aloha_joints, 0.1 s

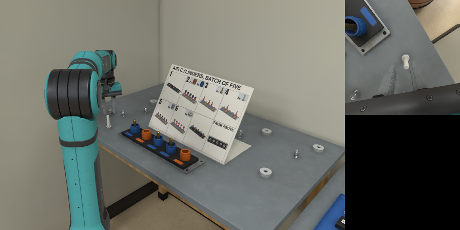R joints -71 -3 105 0 78 -19, 240 530 90, 0 -1 -100, -100 0 0, 28. Base. Camera 12 -708 664, 35 83 -43, 92 -39 1
[-1.247, -0.054, 1.836, -0.005, 1.365, -0.326, 0.25, 0.000, 0.000, 0.000]

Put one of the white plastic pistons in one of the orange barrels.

[-1.263, -0.044, 1.835, 0.001, 1.352, -0.310, 0.25, 0.000, 0.000, 0.000]
